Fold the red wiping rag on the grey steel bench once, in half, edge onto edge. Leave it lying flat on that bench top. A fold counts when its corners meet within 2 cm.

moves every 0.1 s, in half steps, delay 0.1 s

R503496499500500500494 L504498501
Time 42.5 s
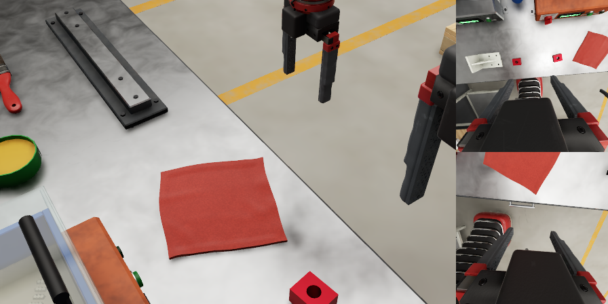C545 R525636423500600500447500585080e573573429 L539583310500600500447500585080e588518302

R489500495498504503500 L504498498
R466504489495508511484e484516492
R437510482491516518500e479522481
R413514475488522525491e472528477
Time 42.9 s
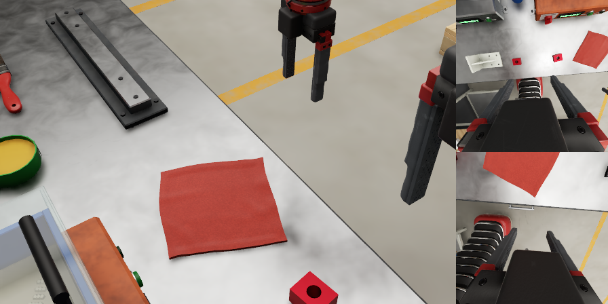C545 R521637421497600498449500586064e572574428 L539583309500600500447500585080e588518302

R397520470485526529500
R389524469485528533491
R389530469484530535500
R387534470485530536490
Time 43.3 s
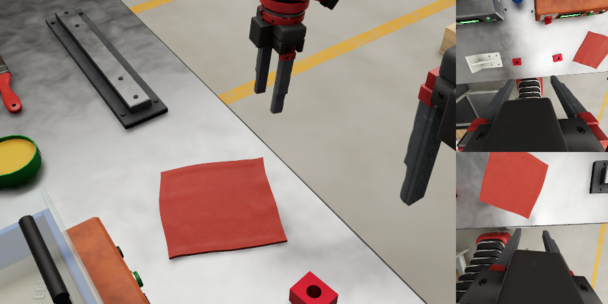C545 R505641417482598491461501592046e567579423 L539583309500600500447500585080e588518302

R394546472485532536500
R401556472485530536494
R417562476487530534500
R435562478488526533500
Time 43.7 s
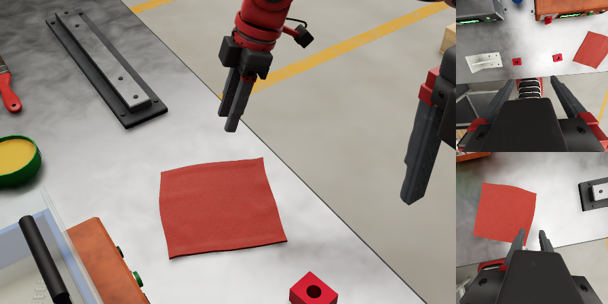C545 R489649412464593487476504597030e563585417 L539583309500600500447500585080e588518302

R460550488493520524500
R480532494496512517500
hold
hold
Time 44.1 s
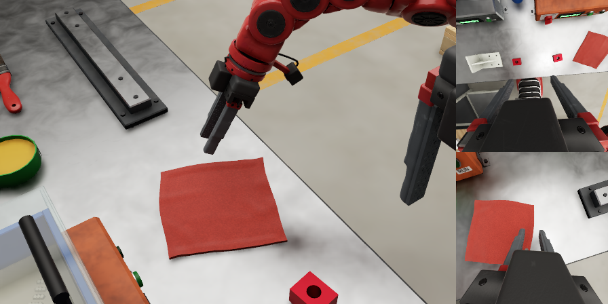C545 R484655410455588487483506598030e565591415 L539583309500600500446500584080e588518302

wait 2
R501496498
hold
R501494498
R502492497
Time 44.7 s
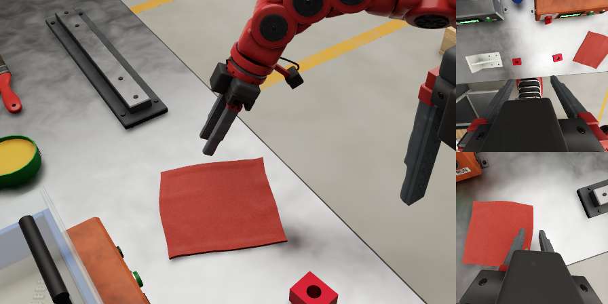C545 R484656410454588487484506599030e565591415 L539583309501600500447500584080e588518302

hold
hold
R503494499
hold
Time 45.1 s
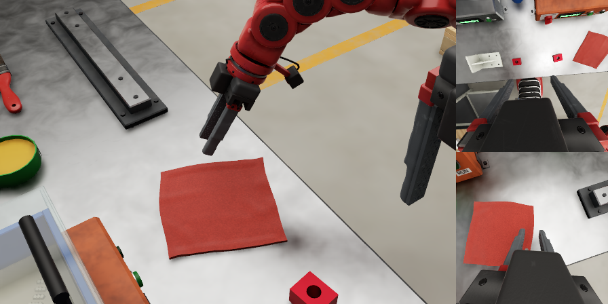C545 R484655410454588487484506599030e565591415 L539583309501600500447500584080e588518302

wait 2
R506518502
R507540504499502502500
R508558503
R506560502
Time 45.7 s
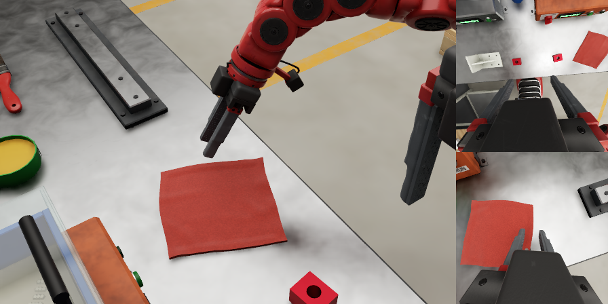C545 R484660411453587487484506599030e566593414 L539583309500600500447500584080e588518302

R504550501
R504536501
R506524499
hold
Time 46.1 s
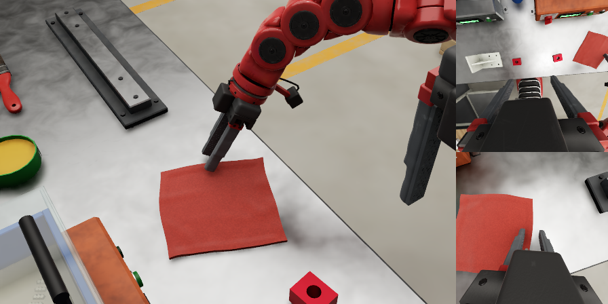C545 R484667411453587487485506599030e565596413 L539583309501600500447500584080e588518302

hold
hold
R504506501501500498500
hold
R504506501501500498492
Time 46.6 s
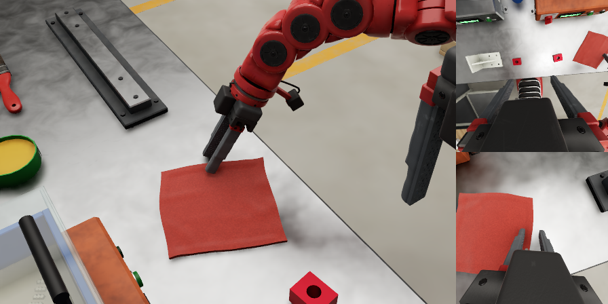C545 R484667411453587487485506599030e565596412 L539583309500600500447500584080e587518302

hold
hold
hold
R504506501501500498492
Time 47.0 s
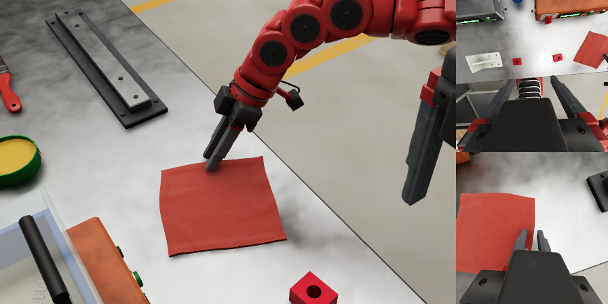C545 R484667411453587487484506599022e565596412 L539583309500600500447500584080e587518302

hold
R505506503501500498494
hold
R505506503501500498497
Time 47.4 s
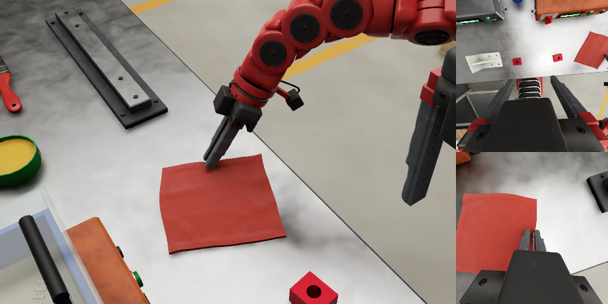C545 R484666410453587487484506599009e565596412 L539583309500600500447500584080e587518302

hold
R505506503501500498497
hold
hold
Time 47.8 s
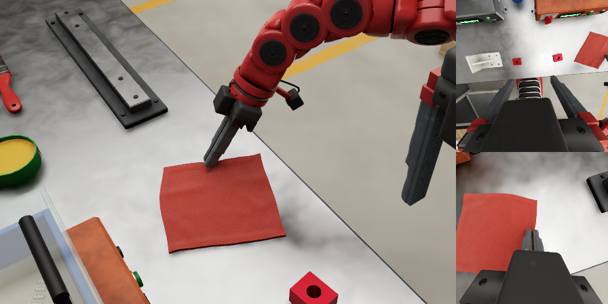C545 R484666411453587487484506599003e565596412 L539583309500600500447500584080e587518302

hold
R506492502516502501500
R506478502531502504500
R506466494544502506500
R502454487550500507500
R503450478552500508500
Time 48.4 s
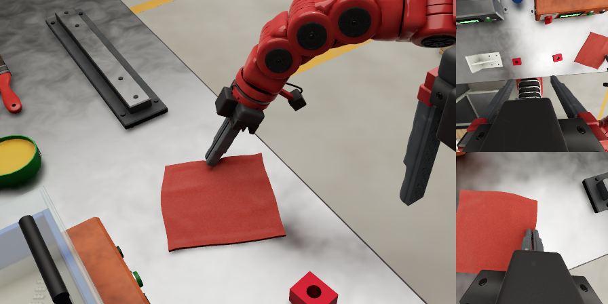C545 R485664411452588500485492598002e568596408 L539583309501600500447500585080e587518302

R504450476554500510500
R505456472554500510500
R505460472555500508500
R502466468554502510500
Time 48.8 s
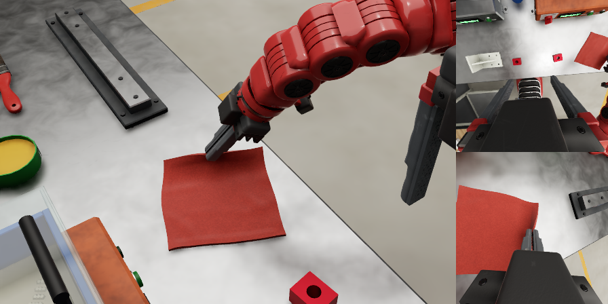C545 R485658407448582523485465593002e570595400 L539583309501600500446500584080e587518302

R503468466554502510500
R507476464554502510500
R510482461555502508500e507514360
R512490450548502508500e510510352
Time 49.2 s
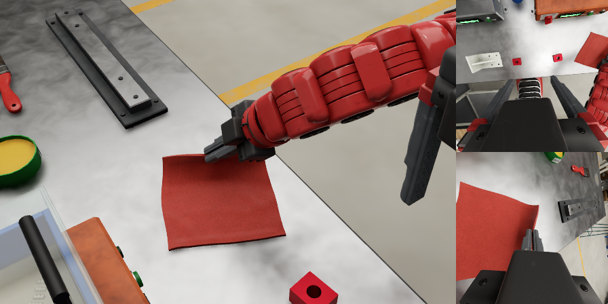C545 R485654402444571544488441580002e571597385 L539583309501600500447500584080e588518302

R515498435540500505500
R519506421527500503500
R521518411
R520524405500500500500
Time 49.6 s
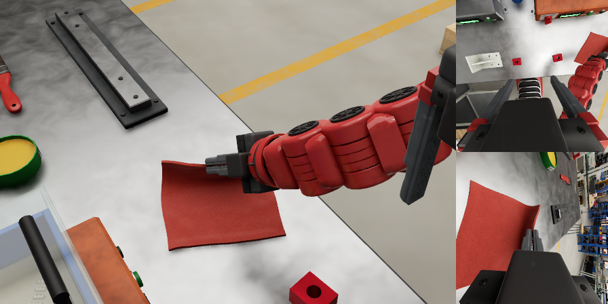C545 R487654394443559557490426567002e573598365 L539583309501600500447500585080e588518302

R522528406489500498500
R519528407481500497500
R519530419479500495500
R516528429481500497500
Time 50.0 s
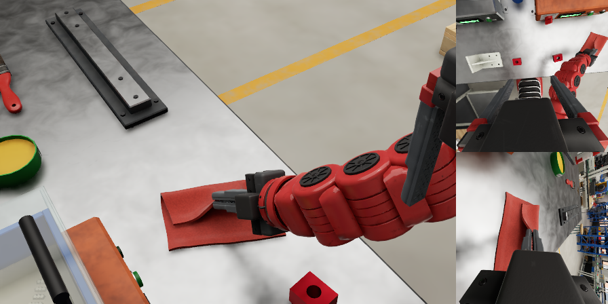C545 R489659379443562554490429570002e574598355 L539583309501600500446500584080e588518302

R513522444485500497500
R509512465
hold
hold
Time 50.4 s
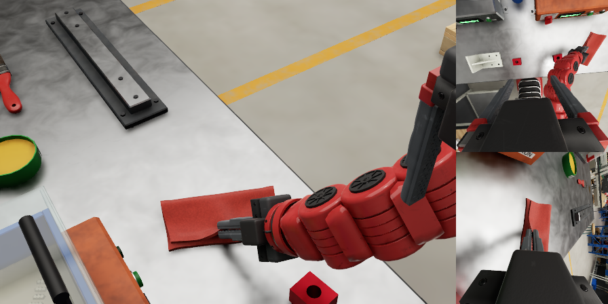C545 R491663371444567549489435575002e573597352 L539583309500600500447500585080e588518302

R504498501
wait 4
R505498503
R507498504
hold
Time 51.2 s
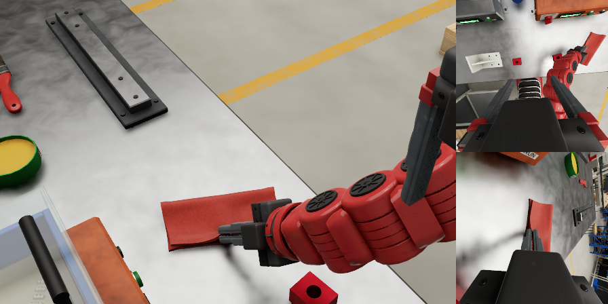C545 R491663370444567549488435575002e574597352 L539583309501600500447500585080e588518302

R505496503
hold
hold
R504496493
R507496486
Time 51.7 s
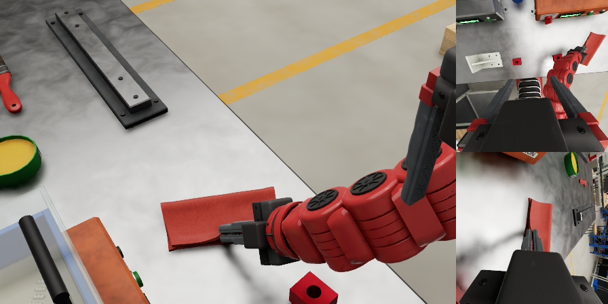C545 R491663371444567549488435575002e574597352 L539583309501600500447500584080e588518302

R506496484
R505496489499500502516
R503494495
R504492498
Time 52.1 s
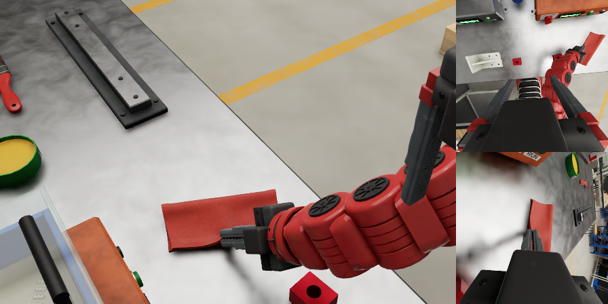C545 R491663369444567549489435575013e574597351 L539583309501600500447500584080e588518302

R506488499500500500500
R504486498
R506482492
R505478482e501488484
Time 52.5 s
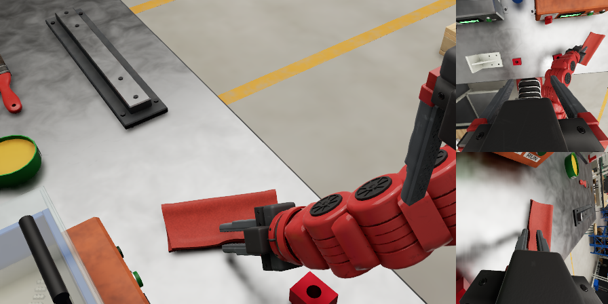C545 R492662368444567549489435575018e574597351 L539583309501600500447500584080e588518302

R506466473493500500500e500484493
R507452464488500499500e504478505
R508432467478500497500e494470537
R506416473471500497500
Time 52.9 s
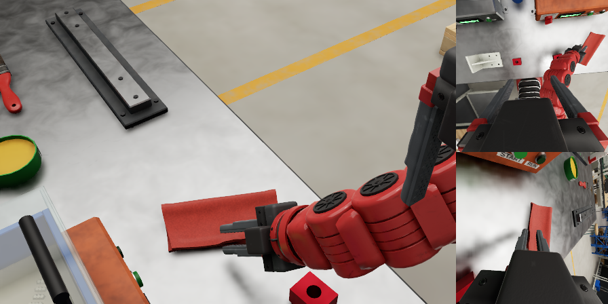C545 R492657364444569546488438578018e575595353 L539583309501600500447500584080e588518302

R503404481463500494500
R501394488457500493500
R504408498462498492500
R503436502474498495500 L503498499
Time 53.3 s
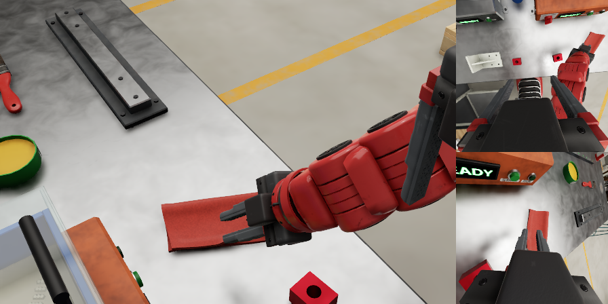C545 R493643361446578532487454588018e571588369 L539583309501600500447500585080e587518302

hold
hold
R503494499
hold
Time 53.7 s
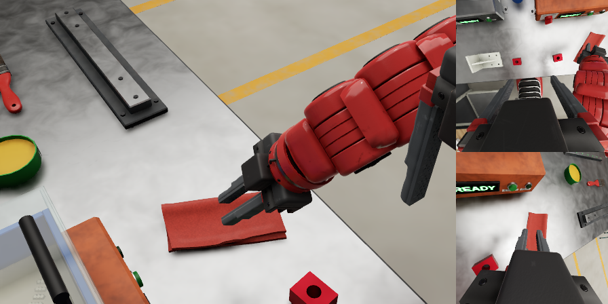C545 R493638361447581526486462591018e570586373 L539583309501600500446500584080e588518302

hold
hold
hold
hold
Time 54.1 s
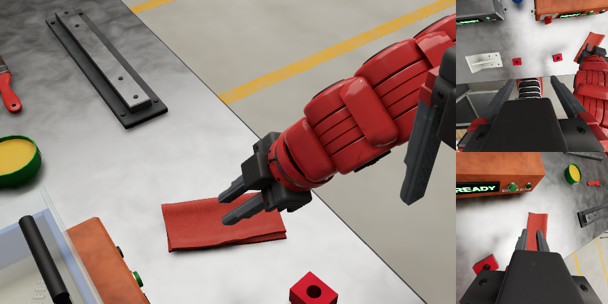C545 R493638361447581526486462591018e569586373 L539583309501600500447500585080e587518302

hold
hold
R502498501
hold
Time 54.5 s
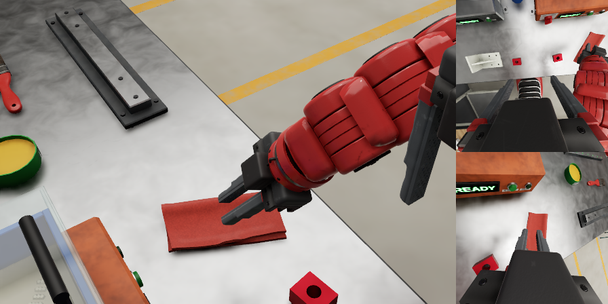C545 R493638361447581526486462591018e569586373 L539583309501600500447500585080e587518302

hold
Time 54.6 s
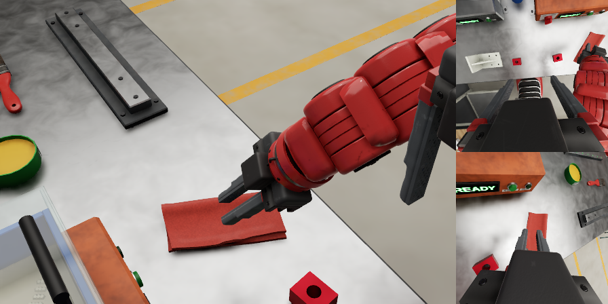C545 R493638361447581526486462591018e569586373 L539583309501600500447500585080e587518302

hold
hold
R503496499
done
